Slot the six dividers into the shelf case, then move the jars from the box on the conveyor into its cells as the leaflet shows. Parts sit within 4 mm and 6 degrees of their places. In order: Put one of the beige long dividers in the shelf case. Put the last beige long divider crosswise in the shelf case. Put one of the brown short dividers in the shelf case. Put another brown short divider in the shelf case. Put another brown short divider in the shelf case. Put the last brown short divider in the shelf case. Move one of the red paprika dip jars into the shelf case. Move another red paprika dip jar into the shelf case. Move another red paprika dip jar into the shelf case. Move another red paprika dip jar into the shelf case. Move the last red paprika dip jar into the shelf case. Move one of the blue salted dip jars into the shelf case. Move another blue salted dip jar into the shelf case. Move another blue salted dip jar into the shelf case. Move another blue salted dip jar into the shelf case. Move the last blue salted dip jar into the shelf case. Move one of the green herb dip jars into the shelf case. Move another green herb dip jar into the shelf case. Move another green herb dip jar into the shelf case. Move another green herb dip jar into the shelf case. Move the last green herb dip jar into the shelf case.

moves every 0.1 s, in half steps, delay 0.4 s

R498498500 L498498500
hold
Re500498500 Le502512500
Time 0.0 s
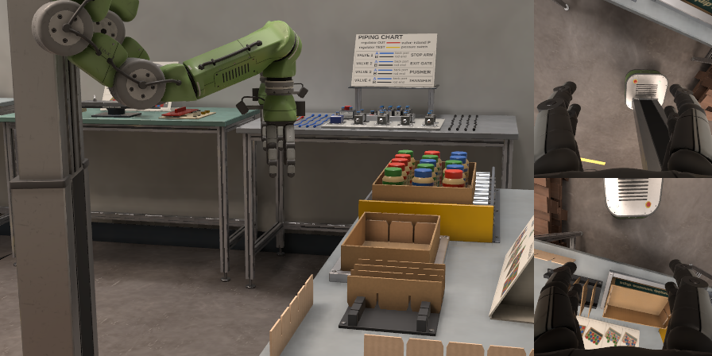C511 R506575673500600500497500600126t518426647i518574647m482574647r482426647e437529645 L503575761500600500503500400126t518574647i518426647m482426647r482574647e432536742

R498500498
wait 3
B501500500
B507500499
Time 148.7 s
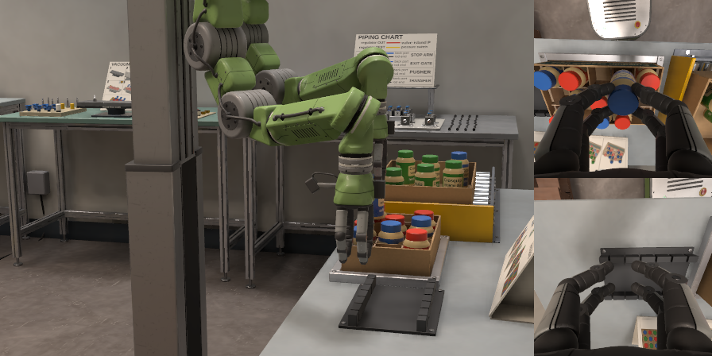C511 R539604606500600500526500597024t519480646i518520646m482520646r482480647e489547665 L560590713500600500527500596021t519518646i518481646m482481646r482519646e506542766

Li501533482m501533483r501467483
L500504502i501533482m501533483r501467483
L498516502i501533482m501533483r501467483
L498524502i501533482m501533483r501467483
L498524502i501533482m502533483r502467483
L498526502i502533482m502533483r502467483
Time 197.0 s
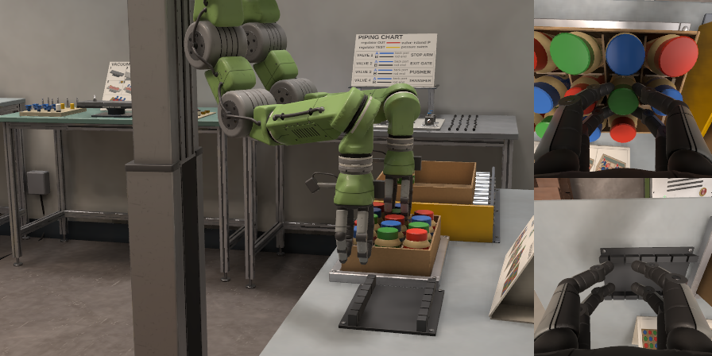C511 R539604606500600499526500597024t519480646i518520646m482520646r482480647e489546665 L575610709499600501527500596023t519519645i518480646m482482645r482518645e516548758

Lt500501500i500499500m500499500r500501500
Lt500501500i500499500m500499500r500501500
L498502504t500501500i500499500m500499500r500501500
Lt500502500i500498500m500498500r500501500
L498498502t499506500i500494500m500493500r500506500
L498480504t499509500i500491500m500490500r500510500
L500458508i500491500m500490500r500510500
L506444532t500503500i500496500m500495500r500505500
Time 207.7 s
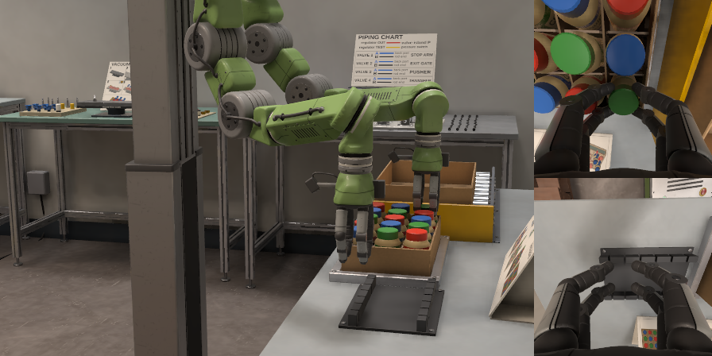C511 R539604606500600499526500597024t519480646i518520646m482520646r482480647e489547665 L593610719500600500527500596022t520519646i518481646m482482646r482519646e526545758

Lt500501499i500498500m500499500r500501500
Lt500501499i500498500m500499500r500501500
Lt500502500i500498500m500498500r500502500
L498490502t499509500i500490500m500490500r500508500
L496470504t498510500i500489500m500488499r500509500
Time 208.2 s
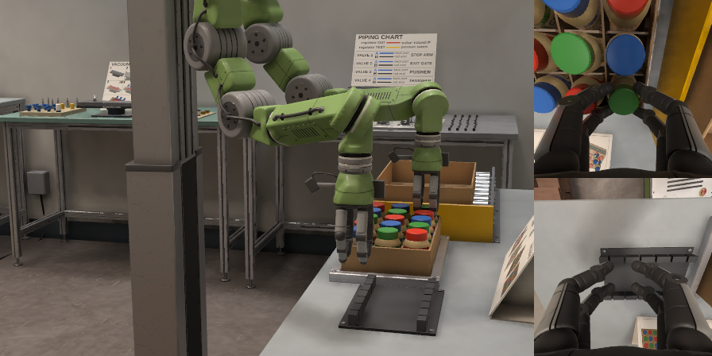C511 R539604606500600499526500597024t519480646i518520646m482520646r482480647e489547665 L593610719500600500527500596026t520521647i518480647m482480647r482522646e526545758

L478448508t499507500m500491500r500506500
L448436515t499501500i500498500m500497500r500502500
L422438523
L406452527m500501500
L400460529m500501500
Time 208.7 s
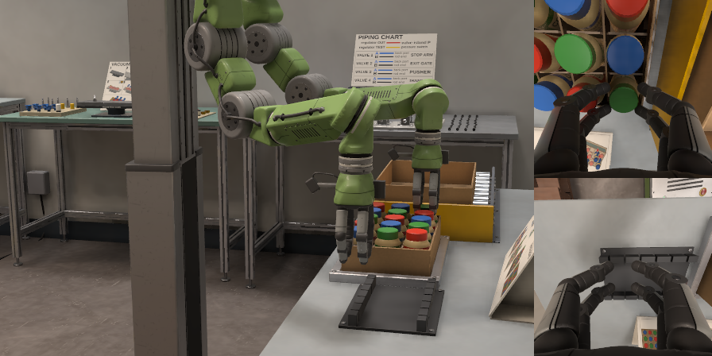C511 R539604606500600500526500597024t519480646i518520646m482520646r482480647e489547665 L593607719500600500527500596041t519529646i518472646m482472647r482528646e525545758

L398462529
L398464529
L398464531
L406468527
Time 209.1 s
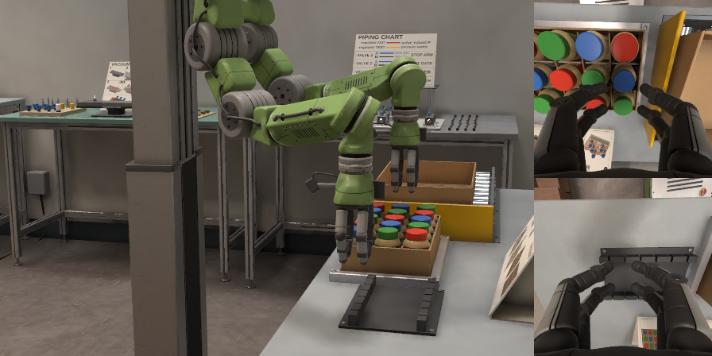C511 R539604606500600500526500597024t519480646i518520646m482520646r482480647e489547665 L578595723501600500527500596045t518530646i518470646m482469647r482530646e513546764

L420472523
L442480517
L464490512
L482496506
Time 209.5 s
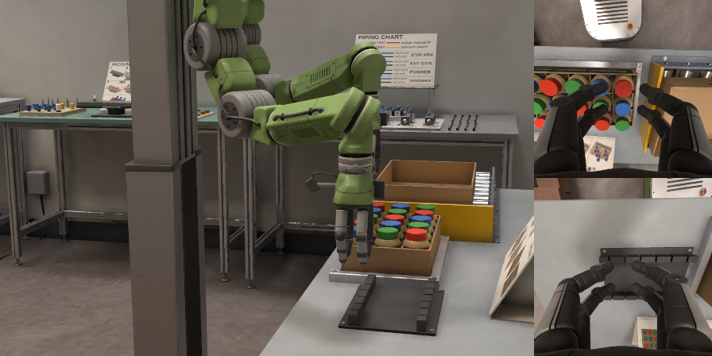C511 R539604606500600500526500597024t519480646i518520646m482520646r482480647e490547665 L556586730501600500527500596045t518530646i518470646m482470647r482530646e496545775

hold
L498500502
hold
hold
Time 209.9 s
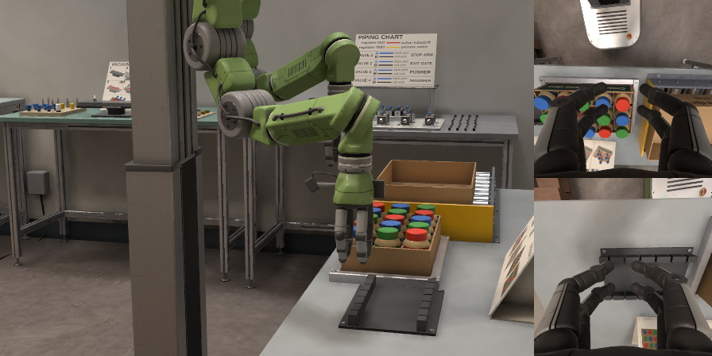C511 R539604606500600499526500597024t519480646i518520646m482520646r482480647e490547665 L544582733501600500527500596045t518530646i518470646m482470647r482530646e488543782

hold
hold
hold
hold
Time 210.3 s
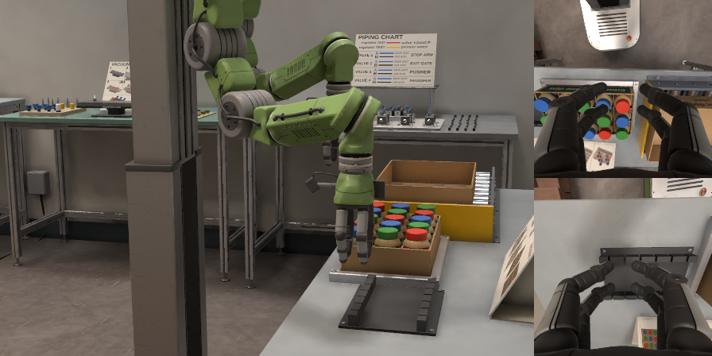C511 R539604606500600499526500597024t519480646i518520646m482520646r482480647e490547665 L542582733500600500527500596045t518530646i518470646m482470647r482530646e488542783

hold
hold
hold
hold
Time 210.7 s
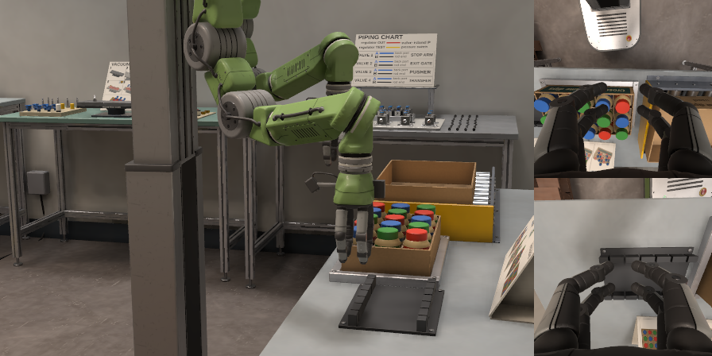C511 R539604606500600499526500597024t519480646i518520646m482520646r482480647e490547665 L542582733500600500527500596045t518530646i518470646m482470647r482530646e488542783

hold
hold
hold
hold
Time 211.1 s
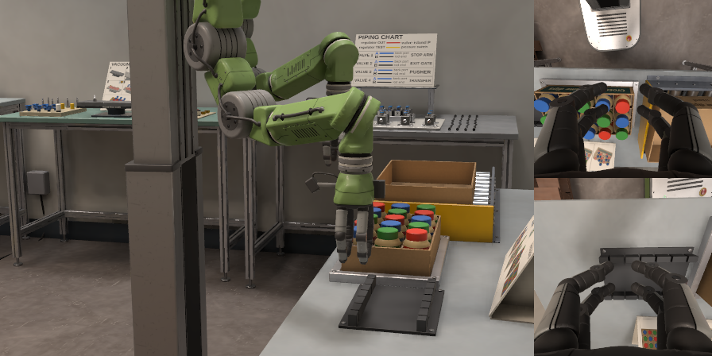C511 R539604606500600499526500597024t519480646i518520646m482520646r482480647e490547665 L542582733500600500527500596045t518530646i518470646m482470647r482530646e488542783

done
